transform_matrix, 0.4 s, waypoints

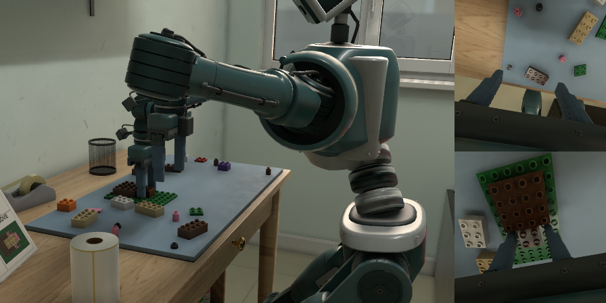R 477 20 36, 0 0 -100, -1 -100 0, 45. L 321 214 156, 0 0 -100, 0 -100 0, 84. Base. Camera -134 1160 449, 32 -92 -23, -94 -34 4
right matrix: 1.000 -0.007 0.002 0.477 -0.007 -1.000 0.001 0.020 0.002 -0.001 -1.000 0.036; gripper: 0.045
left matrix: 1.000 0.003 0.000 0.321 0.003 -1.000 0.004 0.214 0.000 -0.004 -1.000 0.156; gripper: 0.084
base: 0.000 0.000 0.000

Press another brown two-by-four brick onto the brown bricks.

right matrix: 1.000 0.002 0.001 0.487 0.002 -1.000 0.000 0.005 0.001 0.000 -1.000 0.062; gripper: 0.082
